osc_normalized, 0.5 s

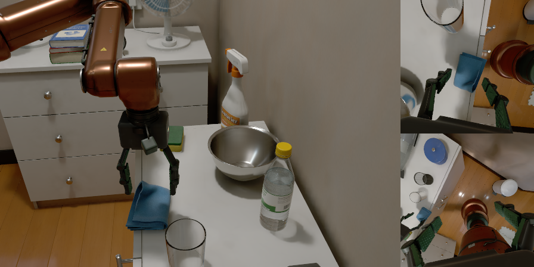R 510 6 401, 0 0 -100, 0 -100 0, 138. L 427 432 86, 1 0 -100, -80 -59 -1, 88. Camera 909 -11 656, -51 66 -55, 79 61 0

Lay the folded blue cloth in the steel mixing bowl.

[0.000, 0.000, 0.000, 0.000, 0.000, 0.000, -1.00, -0.011, -0.011, -0.085, -0.004, 0.001, 0.004, -0.44]
